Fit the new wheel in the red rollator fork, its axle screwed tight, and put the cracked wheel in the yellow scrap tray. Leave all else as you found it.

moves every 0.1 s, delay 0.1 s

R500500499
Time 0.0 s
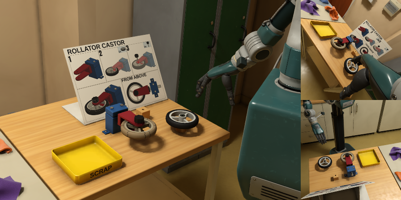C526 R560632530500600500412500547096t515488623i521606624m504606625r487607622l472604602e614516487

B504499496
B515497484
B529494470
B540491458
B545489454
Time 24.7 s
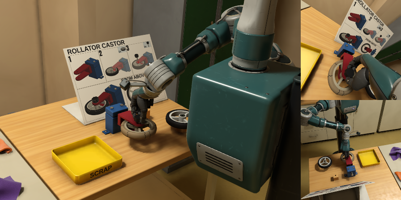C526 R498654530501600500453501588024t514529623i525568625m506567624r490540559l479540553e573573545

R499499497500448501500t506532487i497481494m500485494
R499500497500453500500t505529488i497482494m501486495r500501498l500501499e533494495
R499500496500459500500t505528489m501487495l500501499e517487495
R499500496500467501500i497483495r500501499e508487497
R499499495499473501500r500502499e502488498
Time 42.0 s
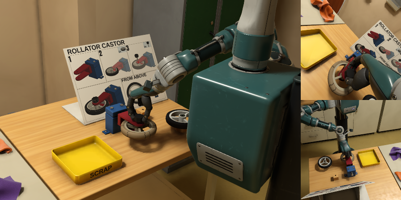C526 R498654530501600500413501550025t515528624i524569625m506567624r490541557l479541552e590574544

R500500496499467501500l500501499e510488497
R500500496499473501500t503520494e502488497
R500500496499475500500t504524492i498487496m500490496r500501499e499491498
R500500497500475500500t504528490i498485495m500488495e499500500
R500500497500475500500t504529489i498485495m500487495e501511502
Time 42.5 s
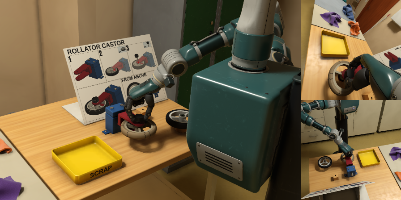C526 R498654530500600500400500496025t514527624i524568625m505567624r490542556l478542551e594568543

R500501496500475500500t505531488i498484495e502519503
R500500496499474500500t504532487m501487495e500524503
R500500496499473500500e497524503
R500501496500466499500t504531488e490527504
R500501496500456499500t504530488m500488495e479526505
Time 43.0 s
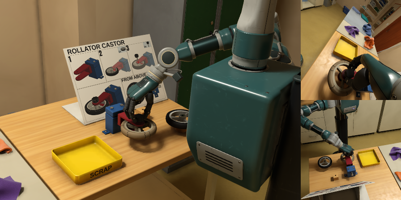C526 R498654531500600501413500450025t515527624i524567625m506567624r490543556l478542551e594576544

R501501495499449499500t504529489i497485496m500489496e466518505
R501500495499445499500t504527490i497486496e456510503
R501500495499444499500t503526491m500490497e450506501
R501501495499443499500t503525491i498487496m500491497e448504498
R501501495500443499500e449502495
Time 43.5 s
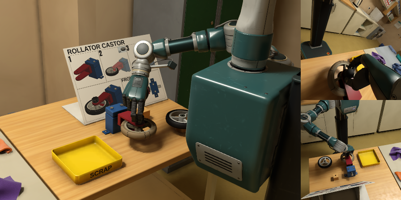C526 R497653530499600500489500401025t516527624i523568625m506566624r490543556l478542551e577583546

R501501496500443499500t501524492i499488497m500492497e451498492
R502501496500444498500e455495490
R502500497501445498500t501526491i498487496m500492497e462496490
R502500497501449498500e469496490
R502499497501453499500e477495492
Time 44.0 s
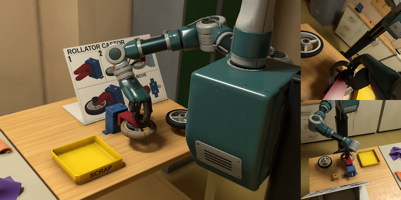C526 R497653530499600500579501438025t516527624i524567625m506566624r490543556l478542551e554582543

R501498498501460499500e484495494
R501497498500468499500t501528490m500491497e490495496
R501494497501478499500
R500489497501487499500
R500484497501494499500
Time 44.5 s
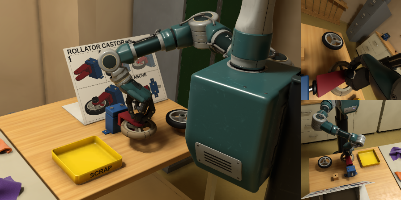C526 R498652530499600499600501491025t516527624i524568625m506567625r490543556l478542551e547578541

R501480498
R501477499e501486499
R500478499e499481497
R499483498t502526491i498486496e498483497
R500491498e498491498
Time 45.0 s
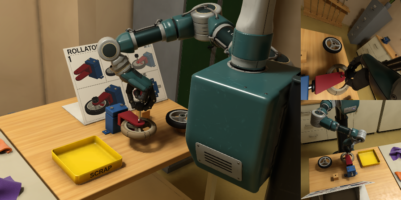C526 R498641530500600500600500495025t515527624i524568625m506567625r490543556l478542551e548572540

R500497498
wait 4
R500499499
hold
hold
Rt502525491i498487496m500490496
R502499502500505500500t501522493i498488497m500491497
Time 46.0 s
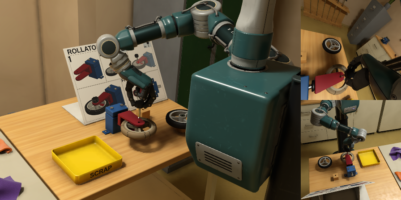C526 R497640530500600500600500495025t515527624i524568625m506567625r490543556l478542551e547569540

R505498509500513500500t501520494i498489497m500492497
R509497518500524500500t501519494i498490497m500493497
R512496525499533500500t501518495
R514496529499539500500t501517495e523505508
R514496532499542500500i498490498m500494498e525504507
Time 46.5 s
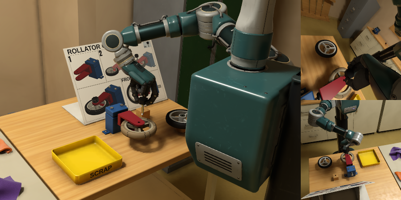C526 R501639537500600499593500463026t515527624i524568625m506567625r490543556l478542551e553571542

R512497533500544500500i499491498e524506507
R510500534500544500500t501517496e522508506
R505504535500544501500e517509505
R501507535500543501500e514512503
R496510534500543501500e509513502
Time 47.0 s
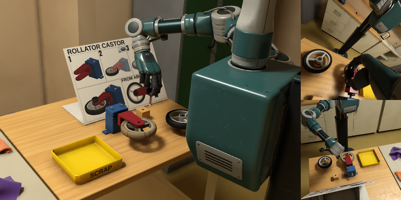C526 R507639555499600498538499407026t515527624i524568625m506567625r490543556l478542551e566574545

R491514533500544501500e504513502
R489517533500542501500
R489519532500539501500t500515496
R492521524501529501500
R495521512501516501500
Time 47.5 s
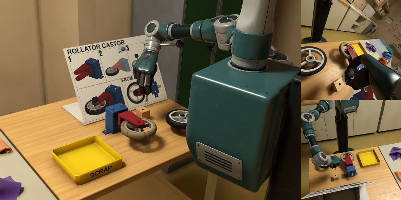C526 R503647574497600499462498408026t515527624i524568625m506567625r490543556l478542551e569581546

R498516503
R499508498
Rt501515496
R501499498501500500500
hold
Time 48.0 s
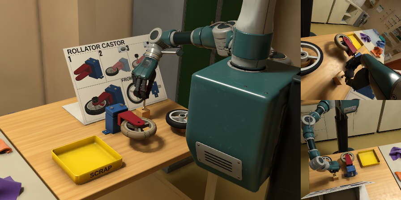C526 R502654578496600500449498414026t515527624i524568625m506567625r490543556l478542551e568585546

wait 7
R500499498
hold
hold
hold
R499499498
R498500498500500499500t502516495i498490497
R497500498
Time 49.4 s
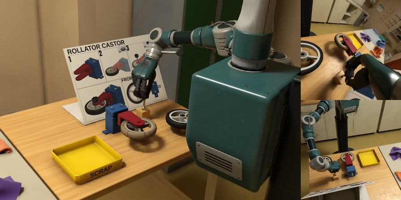C526 R502654578497600500449498414026t515527624i524568625m506567625r490543556l478542551e568585546

R497501498500500499500
R498503497
R499506497
R499510499
R499512499
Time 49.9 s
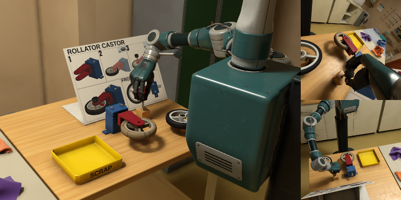C526 R500657578498600500449499414026t515527624i524568625m506567625r490543556l478542551e566587545

R499514498
R500513499
R501513499
R500511499
R500507498
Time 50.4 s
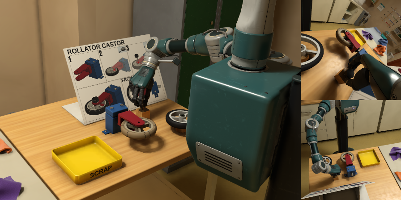C526 R500664578498600500449499414026t515527624i524568625m506567625r490543556l478542551e563591545

hold
hold
Rt501512497i498493498m500496498
Rt500504499i499498499m500499499
R501499498t500499500i500501500m500501500
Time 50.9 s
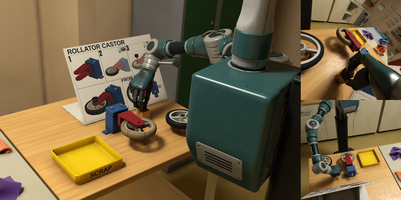C526 R500666578498600500449499414026t516527624i523569625m506567625r490543556l478542551e562592544

R501497497t500499500m500501500
R501490497t500498500i500502500m500502500
R501481496500499500500t500498500i500502500m500503500
R502472488501494500500t500494500i500506500m500506500r500499501l500499501
R505468478502487499500t500492500i500507500m500507500r500497503l501497503
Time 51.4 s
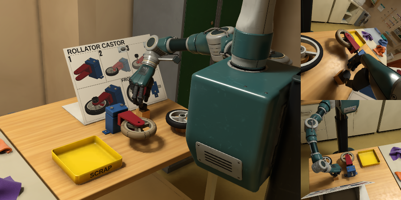C526 R500660578498600500450499413033t516523624i524571625m506571625r490543556l478542551e564590545

R508471463503475498500i500505500r500498506l500499504
R511478451505466498500t499496500m500503500r500499504l500499503
R511486443506461499500r500500503l500500506
R511492440505460499500r500500502l501499504e505488500
R511497440505460499500r500500502l501499504e500489499
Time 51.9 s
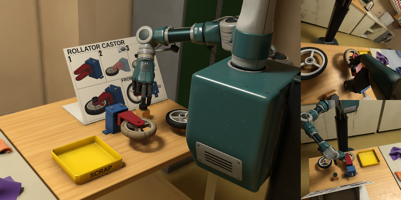C526 R504649555498600508502508400046t515516624i524577625m506577625r490540562l478539557e573581546

R511500441505460500500r500500502l500500502e497491499
R511503443505461501500r500500502l500500501
R509505448504463502500r500500502
R508507459503470502500r500500502
R506505471501480502500
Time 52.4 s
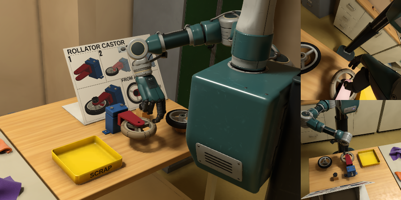C526 R508650527488598513565518426047t515516624i524577625m506577625r490540565l478539559e571577546

R503503484500490501500
R501501493
hold
R500499499500500500500
hold
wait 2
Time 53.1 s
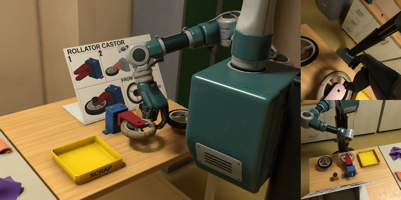C526 R509651521485598512574519436047t515516624i524577625m506577625r490540566l479539559e569577546

R499504498t500505500i500496500m500496500
R499509498
R498513498500500499500t500505500i500496500e495503500
R499515498t500504500i500496500m500496500e493503499
R499517497t500504500i500496500m500496500
R500517497t500504500i500496500
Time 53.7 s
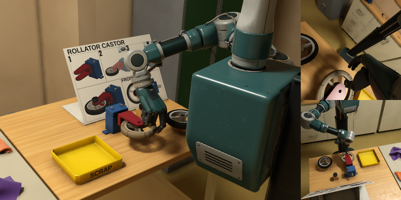C526 R508656521486598512574519436037t515521624i524572625m506573625r490540566l479539559e567579545

R500516498t500501500i500501500m500501500
R500515498t501513497i499494499m500495499r500500499l500500499
R500510498t500501500i500499500m500499500r500500501l501500500
Rt501510498i500495499m500495499r500500499
Rt502522493i499490498m500491497r500500497l500501498
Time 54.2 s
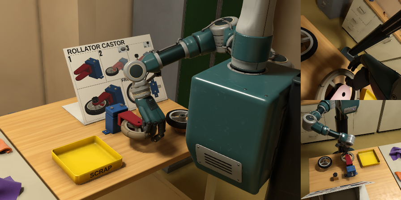C526 R507664521486598512574519436023t516529623i523567625m506568624r490540565l479539559e565583545

Rt503528489i498487496m500488495r500500497l500500497
Rt499492502i500503501m500503502r500500501l500500501
Rt500508498i500494499m500496500r500500502l500500501
R500499499t503528488i499484495m499487495r500501499l500500499
R500499500t507545472i497475489m499477488r500500497
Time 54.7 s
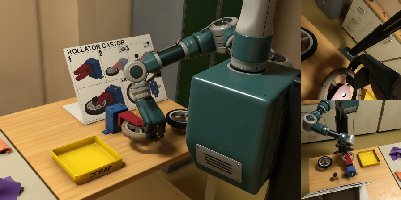C526 R508664520486598512574518436018t515533623i523566625m506565624r490540565l479539559e565583545

Rt506543473i497476490m499479489r500500497l501500497
R500499499t507543472i496474489m500478489r500500497l501501498
R500499499r500500497l501501498
R498499495t506543473i493476490l500500498
R495499487t505540476i492479491m496479489r500501497l500500498
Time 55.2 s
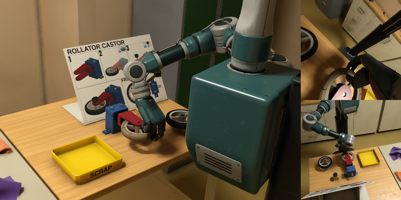C526 R508664521486598512574518436012t517536623i529562624m509563624r490540561l479540555e565583545

R492499478t504536480i494481492m495482491l500500498
R491498472t503534482i499482493m496483492r500501498l500501498
R490498469t504532484i497483494m496483492r500501498
R489499467t504531484i498483494m499484492l500501499e478499494
R490497469l500501499
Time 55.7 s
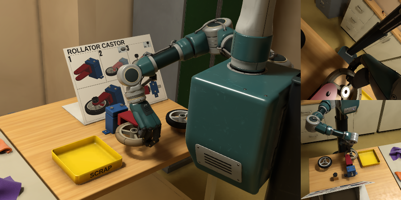C526 R503664510486598512574518436013t516535623i522564625m507563624r490541557l479541552e558584544

R492492475m499484493r499501499
R495489483t504533483i498482493m498483492
R498493492
R500497497
hold
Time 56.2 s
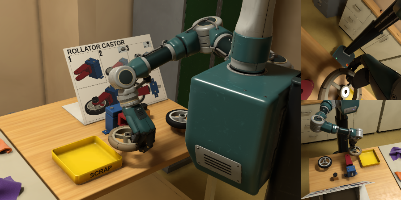C526 R499661500486598512574518436013t516535623i523564625m505563624r490542556l478542551e551582542

hold
Rt504534482i498481493r500501500
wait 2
R487496497500496500500t503531485i498483494m501485493
R473494495500492500500t502526488i499486495m501487494
R458496492500487499500t501522491i499488496m501489495
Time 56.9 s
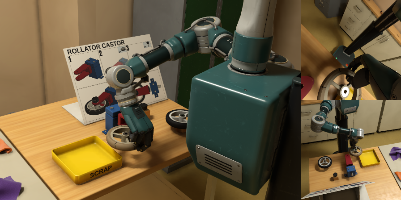C526 R496660499486598511577518439013t516535623i523564625m506563624r490543556l478542551e549582542

R449501491499484498500t500520492i499490497m499491496e450505474
R445507491499483498500t500518493i499491497e447507468
R449512491500484499500t500517494i499492498m499492497
R461513493500488499500t501516494i499493498m500493497
R473510496500491500500t501515495
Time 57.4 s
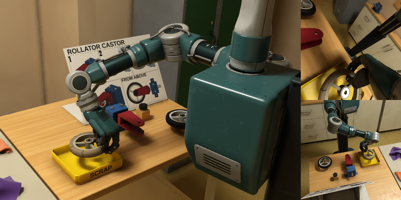C526 R469664496487599505591514462014t515534623i523563625m506563624r490543556l478542551e524586528

R486506498i500494499m500494498
Rm499494498
Ri500495499
hold
hold
